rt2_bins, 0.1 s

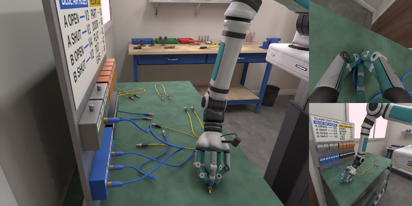R 483 336 22, 11 66 -74, 90 -39 -21, 16, tips 0 -15 147, 15 -5 147, 10 13 147, -9 14 147, -16 -6 147. Base. Camera 662 797 520, 0 -90 -45, -100 -1 1

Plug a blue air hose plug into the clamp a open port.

0 128 128 128 128 128 128 255 128 128 128 128 128 128 128 128 128 128 128 128 128 128 128 128 128 128
